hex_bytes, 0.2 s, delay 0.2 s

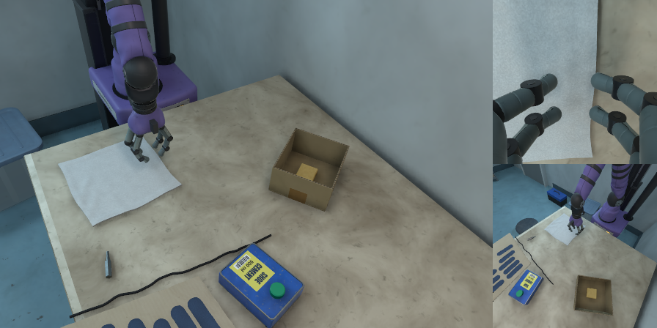R -204 762 788, 0 100 0, 80 0 60, 30, tips 18 -23 146, 18 23 145, -18 22 145, -18 -22 146. Camera 801, 6 71 70, 100 -8 0

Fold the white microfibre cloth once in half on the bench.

8027F082E800800800B3E800800800800800800800800800800800800
